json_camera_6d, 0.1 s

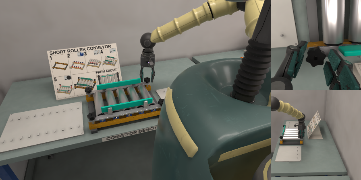R 72 -75 1099, 1 83 56, -100 -4 8, 48. Base. Camera 659, -2 -83 -56
{"arm": {"position": [0.072, -0.075, 1.099], "rotation": [-0.090, 0.563, -0.822, -0.996, -0.041, 0.081], "gripper": 0.048}, "base": [0.000, 0.000, 0.000]}

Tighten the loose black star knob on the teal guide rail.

{"arm": {"position": [0.073, -0.075, 1.101], "rotation": [0.356, 0.528, -0.771, -0.935, 0.212, -0.286], "gripper": 0.048}, "base": [0.000, 0.000, 0.000]}
